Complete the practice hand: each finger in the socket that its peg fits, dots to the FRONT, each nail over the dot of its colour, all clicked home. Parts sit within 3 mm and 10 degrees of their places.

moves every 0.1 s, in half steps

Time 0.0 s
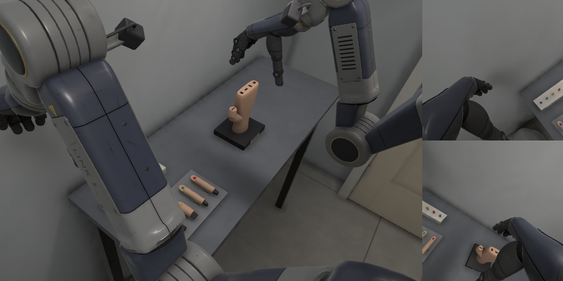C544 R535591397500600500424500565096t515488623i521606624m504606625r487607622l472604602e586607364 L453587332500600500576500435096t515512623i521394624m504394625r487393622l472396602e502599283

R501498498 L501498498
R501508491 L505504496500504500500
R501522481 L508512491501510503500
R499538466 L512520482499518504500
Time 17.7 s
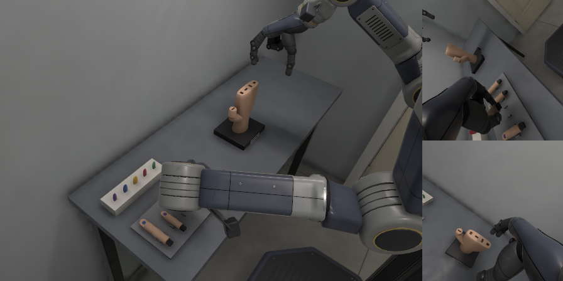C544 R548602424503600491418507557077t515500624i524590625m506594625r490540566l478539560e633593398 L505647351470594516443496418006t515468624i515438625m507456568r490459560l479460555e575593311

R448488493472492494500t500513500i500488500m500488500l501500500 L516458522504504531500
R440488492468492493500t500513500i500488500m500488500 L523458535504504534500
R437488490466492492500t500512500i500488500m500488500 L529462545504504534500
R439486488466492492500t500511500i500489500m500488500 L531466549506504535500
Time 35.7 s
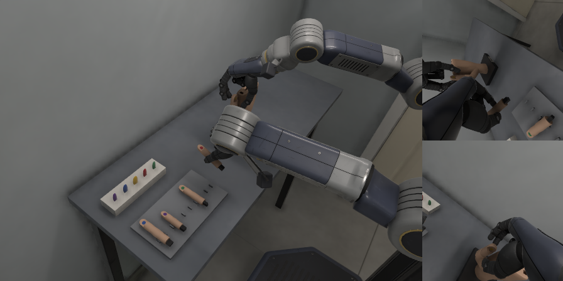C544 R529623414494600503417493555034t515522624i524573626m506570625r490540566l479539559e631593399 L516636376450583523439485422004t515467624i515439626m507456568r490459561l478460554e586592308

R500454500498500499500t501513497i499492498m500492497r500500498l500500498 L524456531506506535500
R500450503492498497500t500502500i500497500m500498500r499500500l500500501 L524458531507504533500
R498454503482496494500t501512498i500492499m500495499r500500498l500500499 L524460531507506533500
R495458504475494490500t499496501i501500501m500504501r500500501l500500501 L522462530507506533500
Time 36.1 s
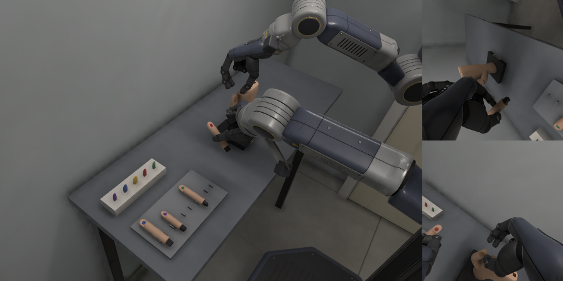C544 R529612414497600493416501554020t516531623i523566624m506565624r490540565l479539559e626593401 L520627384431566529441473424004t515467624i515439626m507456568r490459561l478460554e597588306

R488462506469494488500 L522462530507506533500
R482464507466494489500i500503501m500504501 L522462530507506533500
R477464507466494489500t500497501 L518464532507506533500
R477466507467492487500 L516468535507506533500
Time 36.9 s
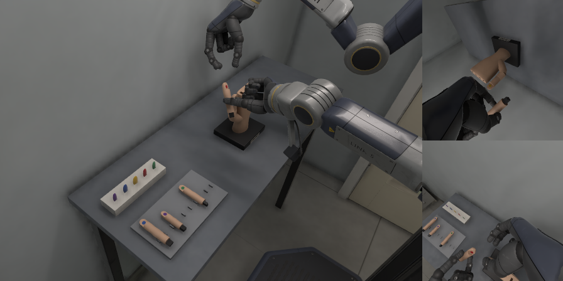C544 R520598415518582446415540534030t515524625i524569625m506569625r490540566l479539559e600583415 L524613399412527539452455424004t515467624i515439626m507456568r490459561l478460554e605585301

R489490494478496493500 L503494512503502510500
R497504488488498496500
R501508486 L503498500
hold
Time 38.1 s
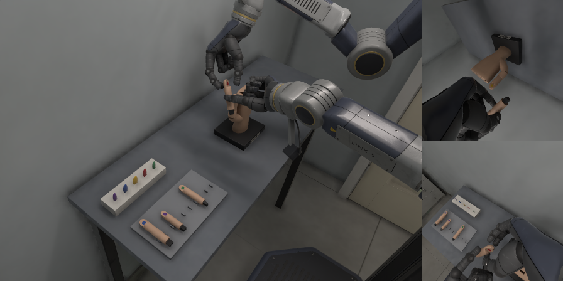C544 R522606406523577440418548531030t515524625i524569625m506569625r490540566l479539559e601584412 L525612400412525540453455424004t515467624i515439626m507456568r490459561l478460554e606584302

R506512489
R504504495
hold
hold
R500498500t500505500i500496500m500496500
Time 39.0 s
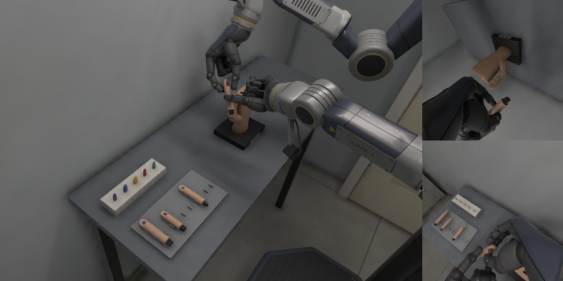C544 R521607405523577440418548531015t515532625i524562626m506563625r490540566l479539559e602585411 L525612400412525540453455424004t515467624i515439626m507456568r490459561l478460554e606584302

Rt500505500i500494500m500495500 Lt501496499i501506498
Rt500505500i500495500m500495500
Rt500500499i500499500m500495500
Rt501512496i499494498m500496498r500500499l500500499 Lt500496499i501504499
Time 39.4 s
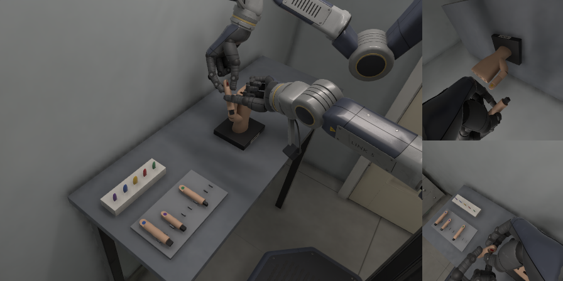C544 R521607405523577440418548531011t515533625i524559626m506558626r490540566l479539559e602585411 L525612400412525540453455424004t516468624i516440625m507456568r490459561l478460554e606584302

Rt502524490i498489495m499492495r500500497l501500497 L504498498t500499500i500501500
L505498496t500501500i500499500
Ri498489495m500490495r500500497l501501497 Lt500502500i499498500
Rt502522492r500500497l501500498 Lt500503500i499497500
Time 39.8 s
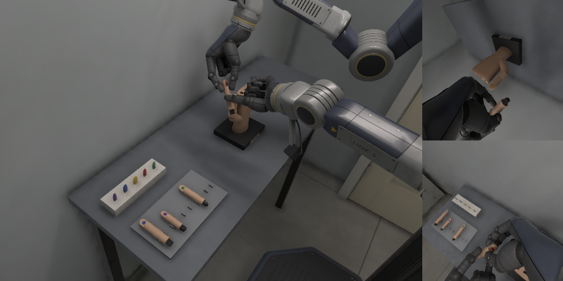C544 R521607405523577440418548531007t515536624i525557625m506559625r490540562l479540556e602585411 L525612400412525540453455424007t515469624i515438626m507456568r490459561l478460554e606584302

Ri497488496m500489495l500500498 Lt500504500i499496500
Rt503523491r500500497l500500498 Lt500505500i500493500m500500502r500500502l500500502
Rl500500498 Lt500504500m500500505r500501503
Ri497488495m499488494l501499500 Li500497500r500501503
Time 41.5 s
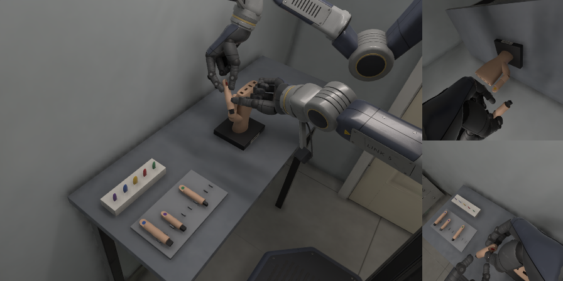C544 R521607406522578442418547532007t515536624i524557625m506559625r491540559l480538554e602585411 L530611396412527540452456424016t515475624i515431626m506457574r490460566l479461559e611581298

R501488511521504509500 L486514439494496475500e498498483
R511484516528504509500 L458522433492496468500e476514499
R520480520531506512500 L446526433492494464500e467522513
R529478522533506513500 L444530434492492464500e463526525
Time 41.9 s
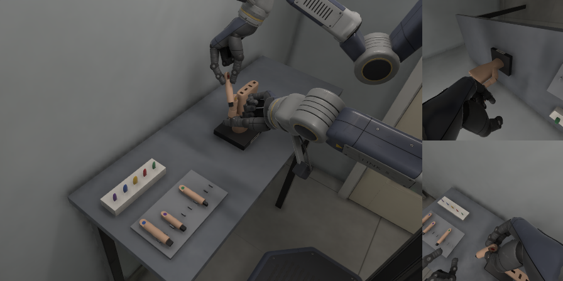C544 R522605409516588455417536542007t515536624i524557625m506559625r491540559l480538554e606586410 L525616383418545536446462425016t515475624i515432626m506457574r490460566l479461559e608582297

R533478523536506512500 L444530434492494464500e457530533
R534478521536506512500 L444528434492494464500
R533480520534506511500 L441526432494494465500
R531482519534506511500 L440526431491494465500
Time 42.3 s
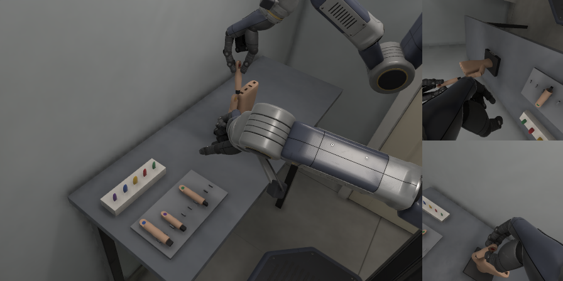C544 R529600416503598483417512554007t515536624i524557625m506559625r491540559l480538554e614590407 L512624367434570529440476423016t515475624i515432626m506457574r490460566l479461559e596589304

R525486517531504512500 L437528434491494465500
R520496513525504510500 L438528437492494464500
R517510511518502506500 L440530436492494464500
R514522508510500503500 L445530437491494465500
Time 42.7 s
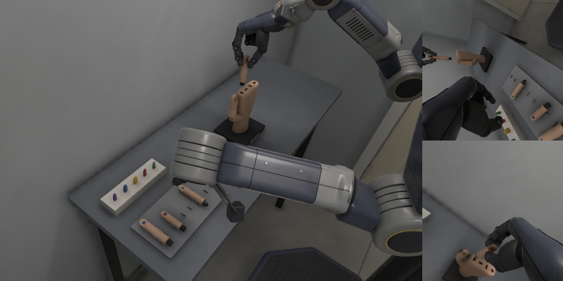C544 R533599420496600502418495557007t515536624i524557625m506559625r491540559l480538554e623592403 L498631352455586522439488422016t515475624i515432626m506457574r490460566l479461559e576593311

R508528506 L446532436491494465500
R504530501 L449534438493494467500
R503520500500502500500 L462540451494494475500
L476546466495496484500
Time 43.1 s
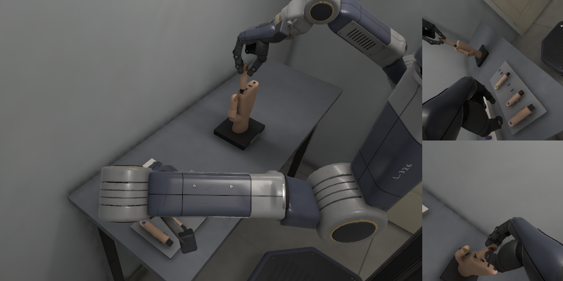C544 R534605421495600504418494557007t515536624i524557625m506559625r491540559l480538554e627593401 L488640339476596517441499419016t515475624i515432626m506457574r490460566l479461559e556592313

L489544481
R503498500 L496534495
L501518498
L503504500
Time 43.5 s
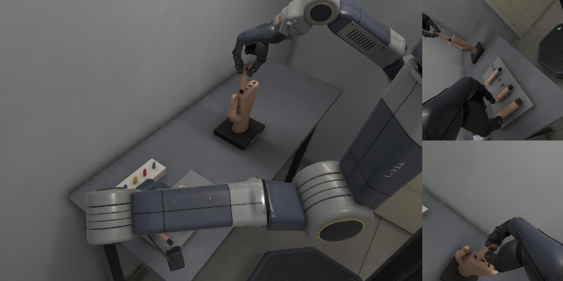C544 R534605421495600504418494557007t515536624i524557625m506559625r491540559l480538554e627593401 L486647336479597515441500419016t515475624i515432626m506457574r490460566l479461559e553591313

hold
hold
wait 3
L503498502
hold
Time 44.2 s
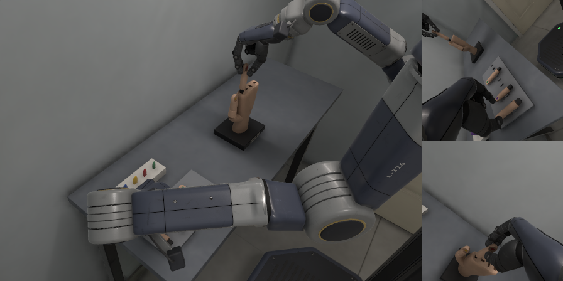C544 R534605421495600504418494557007t515536624i524557625m506559625r491540559l480538554e627593401 L486647336479597515441500419016t515475624i515432626m506457574r490460566l479461559e553591313

hold
hold
L502516501
L502532501
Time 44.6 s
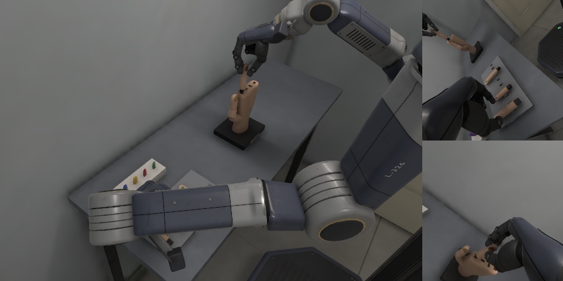C544 R534605421495600504418494557007t515536624i524557625m506559625r491540559l480538554e627593401 L487650337479597515441500419016t515475624i515432626m506457574r490460566l479461559e553591313

R504502498 L502536501500502500500
R504506498 L503534502
R503508500 L504530501
R503510500 L503524500
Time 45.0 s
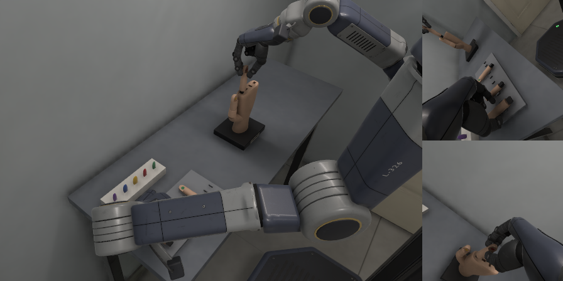C544 R534607421495600504418494557007t515536624i524557625m506559625r491540559l480538554e628593401 L487658337480597515441500420016t515475624i515432626m506457574r490460566l479461559e552591313

L503512500
R504504498
L503500500
hold
R503504500 Lt500496500i500505500
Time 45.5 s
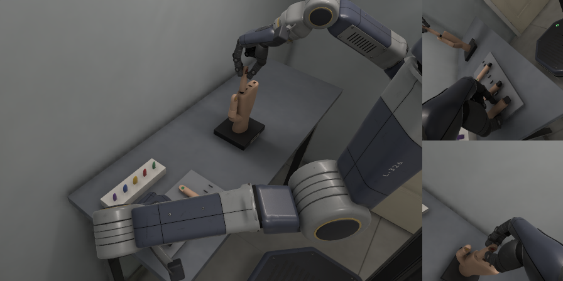C544 R534607421495600504418493557007t515536624i524557625m506559625r491540559l480538554e628593401 L487659337479597515441500420015t515475624i515432626m506457574r490460566l479461559e551591313

R503508500 Lt500495500i500506500
R503512500 Lt500495500i500507500
R504516501498500499500 L500500500t500496500i501508499
R504518501 Lt500496500
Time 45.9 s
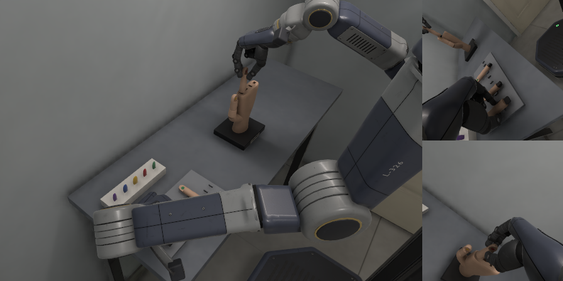C544 R534608421495600504418493557007t515536624i524557625m506559625r491540559l480538554e629593400 L487659337479597516441500420008t515470624i515437626m506457574r490460566l479461559e551591313

R506522499498500499500 Lt499500500
R506524499 Lt500496498i501507498m500500499r500500499l500500499
R507526500 Lt500492498i501511497m500500497r500500497l500500497
R507524500497500498500 L500498500t501492498i501510497l501500497
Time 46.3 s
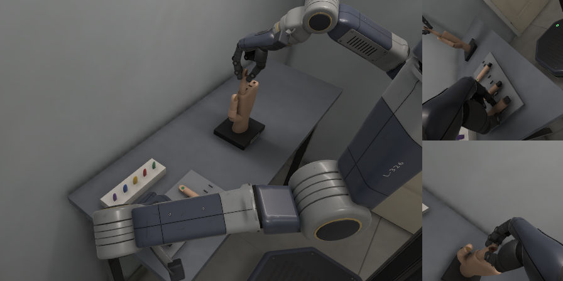C544 R534609421494600504418493557007t515536624i524557625m506559624r491540559l480538554e630593400 L487659337479597515441500420005t515468624i516440625m506457573r490460565l479461558e551590313

R507524500 L500490500m500500497r500500497
L500480503t501495499i501506499m500500497r500500497l501499498
R506516499 L500476503t500497499i500504499m500500497l500500498
R504506501 L500474503m500500497r500499498l500499498
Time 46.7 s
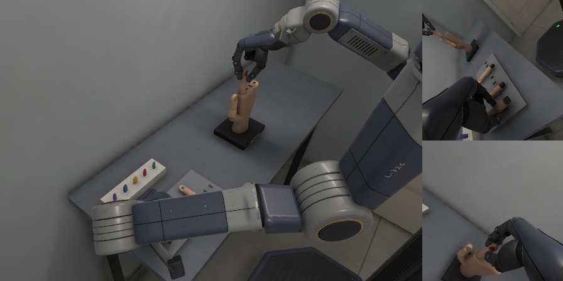C544 R534609421494600503418493557007t515536624i524557625m506559624r491540559l480538554e630593400 L487656337479597515441500420005t515468624i516440626m506456569r490460562l479460555e552591313

R503500500 L502476501
R503496500 L502478501i500503499
L503486500
hold
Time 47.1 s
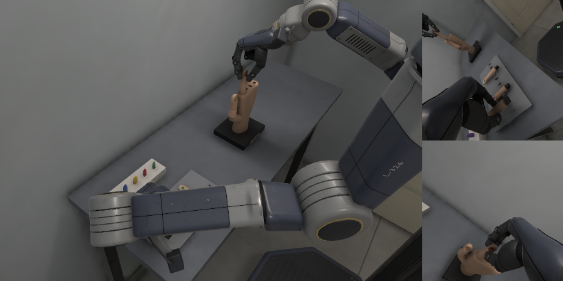C544 R534609421495600503418495557007t515536624i524557625m506559625r491540559l480538554e629593400 L486651337479597515441500420005t515469624i516441626m506456567r490459561l479460554e552591313

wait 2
Rt501512496i499494498m500494497 Lm500500501l500500501
Rt500501500i500499500m500499500
Rt500498500i500501500m500502500
Rt500497500i500503500m500503500
Rt500497500i500504500m500504500
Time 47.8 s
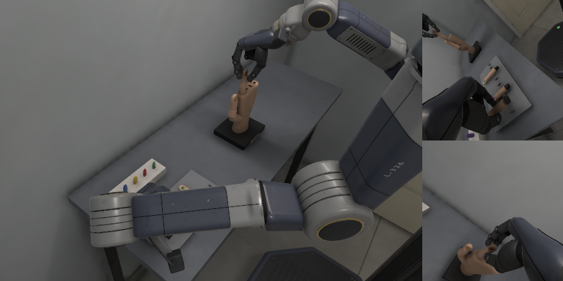C544 R534609421495600503418495557012t515534624i525559625m506561625r491540559l480538554e629593400 L487651337479597515441500420005t515469624i516440626m506456568r490459561l479460555e552591313

Rt500493500i499506500m500507500r500500502l500500501
Rt500485500i499516500m500512500r500500503l500500503
Rt500478500i499522500m500517500r500500504
Rt500474500i499521501m500521501r499501503
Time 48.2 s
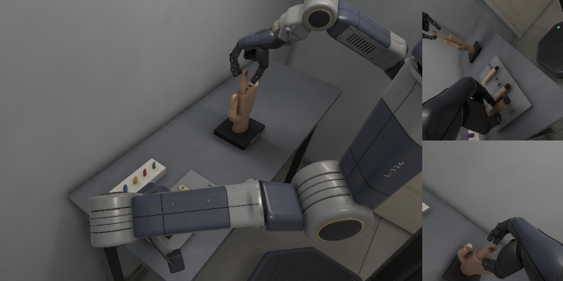C544 R534609421495600503418495557033t515523624i524571626m506571625r491540562l479538556e629593400 L487651337479597515441500420005t515469624i516440626m506456568r490459561l479460555e552591313

Rt500474500i500526500m500525501r499500503l500500502
Rt500477498i500520499m500520500r500500502
Rt500496500i500510498m500500499r500500502l500501502
R503502500t500512500i500491499m500490499 L504486501501500506500
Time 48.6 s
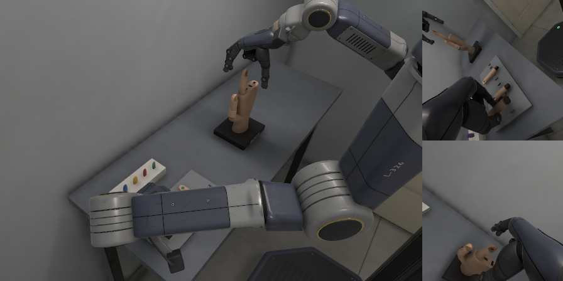C544 R534609421495600503418495557092t515492624i524601626m506597626r490540565l479539559e629593400 L487651337479597515441500420005t515469624i516440626m506456568r490459561l479460555e552591313

R503506500i500488500m500489500 L508470503501502511500
Rt500511500i500489500m500488500 L519458515503504520500
Rt500511500i500488500m500488500 L528452529504504528500
R504494501t500511500i500488500m500488500 L540454546504504534500
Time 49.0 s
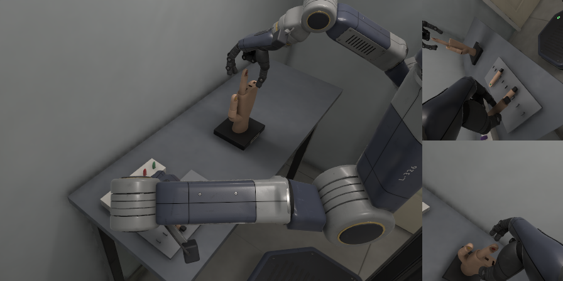C544 R534610421495600503418495557063t515507625i523588626m506583626r490540566l479539559e630593400 L489644340469593517440494421005t515469624i516440626m506456568r490459561l479460555e563593313

R504488501t500510500i500489500m500489500 L551458562506506535500
R503476500t500509500i500488500m500495500 L555464570508506536500t501495499i501504499
R503462500t500508500i500495500m500496500 L553468571508506536500t501494498i501505498m500500499r500499499l500500499
R502454501496498499500t500503500i500495500 L553468569506506535500t501493498i501506498
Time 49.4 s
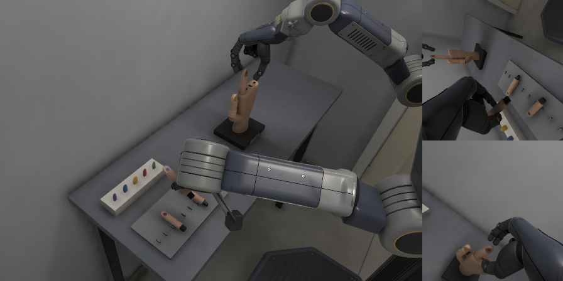C544 R535605421495600503418494557035t515521625i524572626m506571626r490540566l479539559e627593401 L500634356443579523440479423005t515469624i516440626m506456568r490459560l479459555e583592309

R499454502490498497500i500499500m500499500 L554468567506504535500t501493498i501507498m500499498r500499498l500500498
R490464500482496494500t500505499i500495499m500497499 L556470568506504538500t501492498i501508498m500500497r500499498l500499498e573476471
R481480498473494489500t500502500i500499500m500500499 L555470570506506538500m500500497r499499498e563476470
R475490496467492490500 L553470571508506536500m500500497r499499498l500499498e549476469
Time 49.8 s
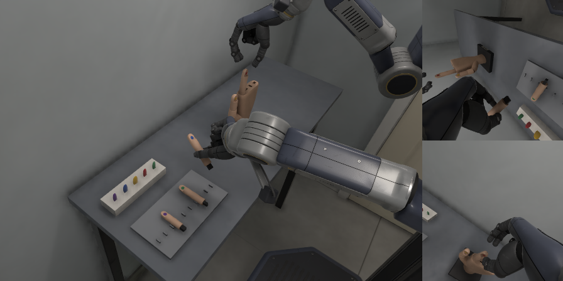C544 R532597420500599489417506555028t515525624i524568625m506568625r490540566l479539559e617591407 L511627371425560528445466424005t516468624i516441626m506456565r490458558l478459552e599587302

R472492494466492489500m500501500 L553472571508506536500m500499498e538478471
R469494494466492489500 L552472570506506538500e530482480
R468496493465492490500 L552470570505506536500e526486492
R468496493465494490500 L544470567507506533500e522490507
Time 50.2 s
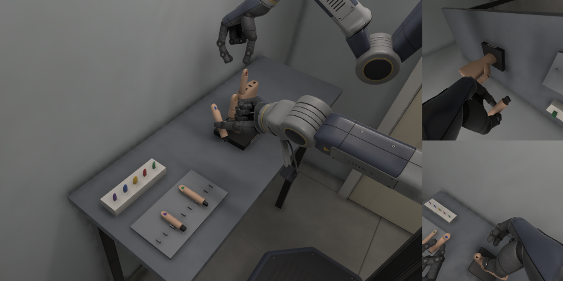C544 R526596418510592463415527545030t515524625i524569626m506569625r490540566l479539559e606586412 L521620388413536534452455425005t516468624i516441626m506455563r490457557l478458551e607583298

R470496492467494490500 L531472562507506530500e517494518
R473500492469492491500 L517478551503504525500e509498522
R477502490472494491500 L508484536502502517500
R485508486481496495500 L504492518503502510500t501494499i501506498r500500499
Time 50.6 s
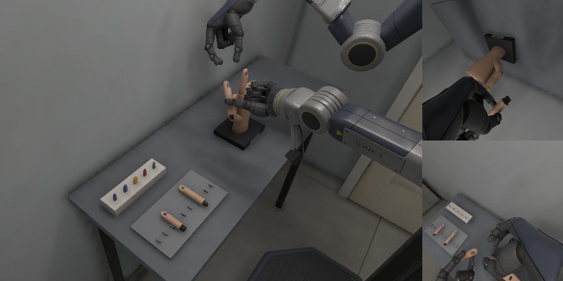C544 R520596416520580443416543532030t515524625i524569626m506569625r490540566l479539559e597581416 L525614400409518537459449424005t516468624i516441626m506455563r490457557l478458551e610582303

R493514482491498498500 Lt500496500i500504499m500500501r501500500l501500501
R501510486 Lt500497499i500503499m500501502r500501502l501501502
Lt500496499m500501503r500501503
R501500498 L501498498m500501503l500501502
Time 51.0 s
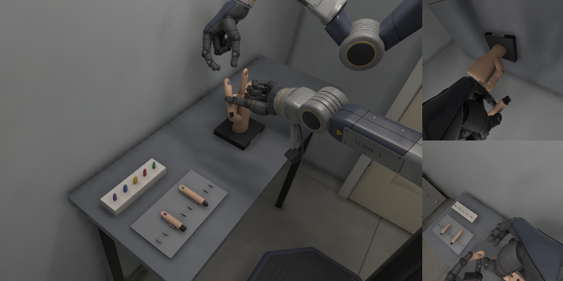C544 R519597413521577440416545529030t515524625i524569626m506569625r490540566l479539559e597581415 L525614400409516538460449424006t516469624i516440626m506455564r490458558l479459552e609582303

hold
hold
hold
hold
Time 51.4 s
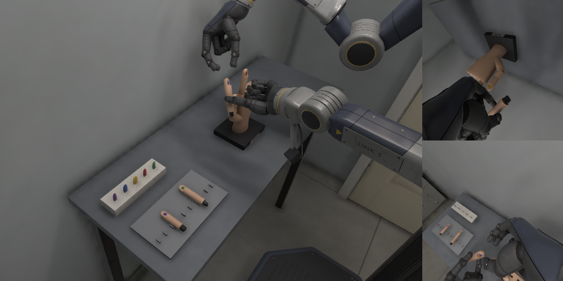C544 R519598413521577440416545529030t515524625i524569626m506569625r490540566l479539559e597581415 L525613400409516538460449424005t516469624i516440626m506456567r490458559l478460554e609582303

L501500496
hold
hold
R508512486500502500500
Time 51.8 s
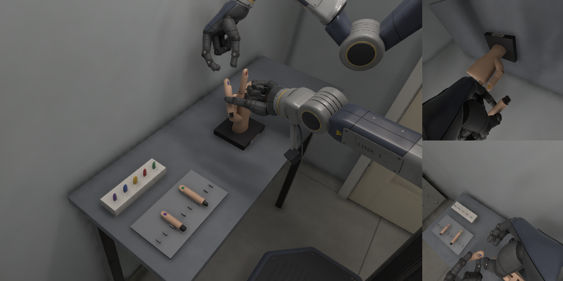C544 R519598413520577440416545529030t515524625i524569626m506569625r490540566l479539559e597581415 L525614400409516538460449424005t516469624i516440626m506456567r490458559l478460554e609583303

R514524475501506498500
R515530474
R512528474501502498500
R510528475
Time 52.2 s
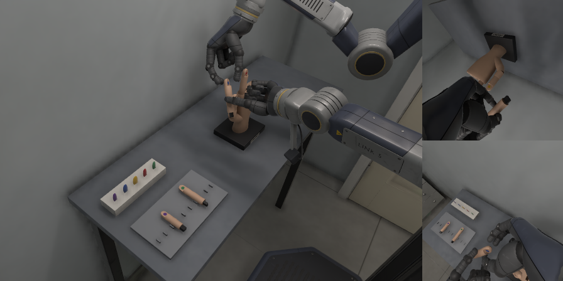C544 R522604407520577440417546532030t515524625i524569626m506569625r490540566l479539559e602584412 L525614400409516538460449424005t516469624i516440626m506456567r490458559l478460554e609583303

R507524480
R504512488
hold
R501500498
hold
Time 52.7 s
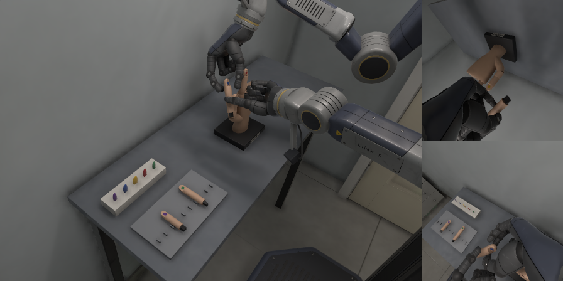C544 R522607406520577440417546532030t515524625i524569626m506569625r490540566l479539559e604585410 L525614400409516538460449424005t516469624i516440626m506456567r490458559l478460554e609583303

Rt500505500i500495500m500497501
R501500498t500506500m500496501
R500502497t500506500i500494500m500495500
R500504497t500505500i500494500m500494500
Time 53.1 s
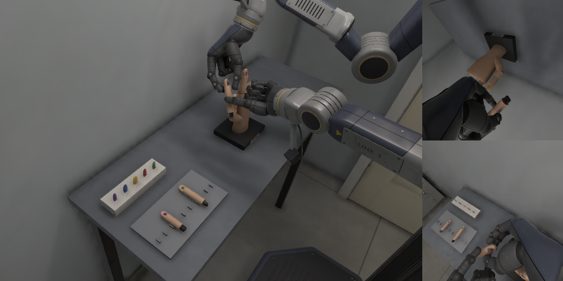C544 R522608405520577440417546532019t515530625i524563626m506565625r490540566l479539559e604585410 L525614400409516538460449424005t516469624i516440626m506456567r490458559l478460554e609583303

R501502496t500505500i500494500m500494500
Rt500505500i500494500m500495500
Rt500501500i500495500m500494500
Rt501511496i499494497m500495497r500500499l500500499
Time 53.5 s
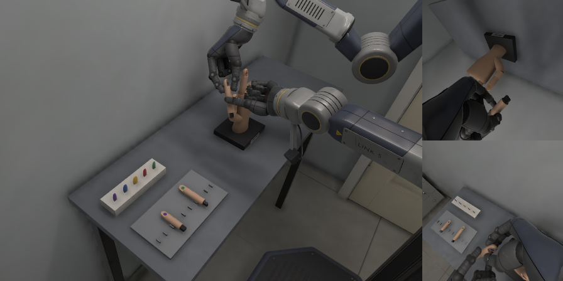C544 R522608405520577440417546532011t515532625i524558626m506558626r490540566l479539559e604586410 L525614400409516538460449424005t516469624i516440626m506456567r490458559l478460554e609583303

Rt502522491i498490495m499492495r500500497l500500497
Rt503526489i498489495m499492495 Lt500497499m500500501r500500501l501500501
Rt503522491i498489496r500500497l501501497 L504500498t500499500i500501500l500500501
Rt503520492r500500497l501501498 L506500495t500501500i500499500m500500499r500500499l500500499
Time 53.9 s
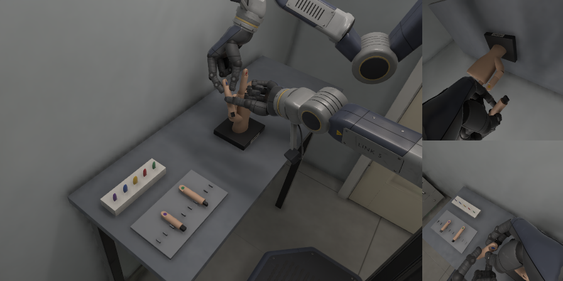C544 R522608405520577440417546532007t515536623i525559625m505558624r490540562l479540556e604586410 L525614400409516538460449424006t515469624i515439626m506456567r490458560l478460555e609582303

Rt503519493i497487495l501501498 Lt500502500i500498500m500500499r500500499l500500499
Rr500500497l500500498 Lt500503500i499497500
L501498498t500505500i499495500
Rr500501497l500500498 Li500493500m500501503r500500502l501501502
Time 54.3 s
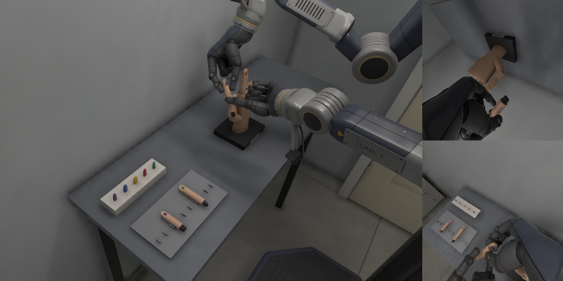C544 R522608405520577440417546532007t515536623i524559625m505558624r490540559l479540554e604586410 L526614400409516538460449424012t515473624i515435626m506456566r490458559l478460554e610582302

Lt500503500m500500505l501502503
Rl502498501 Lm500500505l501502503
Lm500500504r500500502l500501502
Lm500500502l500500502
Lm500500502r500500502
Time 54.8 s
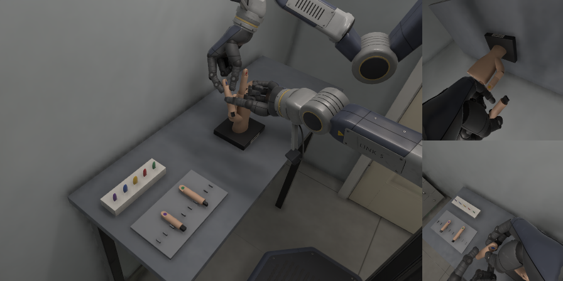C544 R522608405520577440417546532007t515536623i524559625m505558624r490541558l480539554e604586410 L526614400409516538460449424016t515475624i515431626m507457572r490459562l479462557e610582302

Lr500500502
Lr500500502l500500501
hold
Lr500501501l500499501
Lr500501501
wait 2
L517498491t500499500i500502500
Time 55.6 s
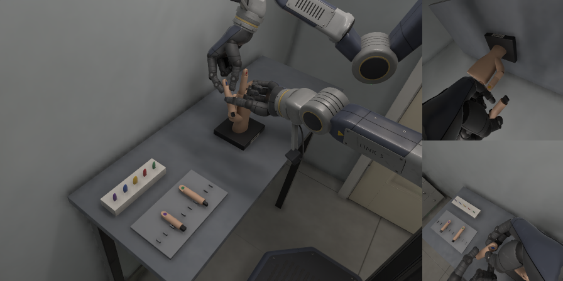C544 R522608405520577440417546532007t515536623i524559625m505558624r490541558l480538554e604586410 L526614400409516538460449424016t515475624i515431626m507457574r490460566l478461559e610582302

R500498500502502501500 L532496482500500497500
R498494503506502502500 L535500471499500492500
R498488509512502504500 L526504462498498486500
R509478512520506507500 L506510462496496476500
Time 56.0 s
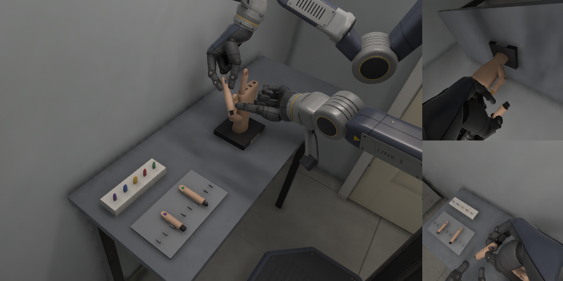C544 R521607406518581443417543535007t515537623i524559625m505558624r490541558l480538554e604586410 L532614394410522537457451424014t515474624i516432626m507457574r490460566l478461559e614578297

R529472512525508510500 L488516466494494468500e490508503
R543464513530508510500 L477520467496494466500
R550462513531508512500 L472522468496494466500
R551462512531510512500 L469522468494494465500
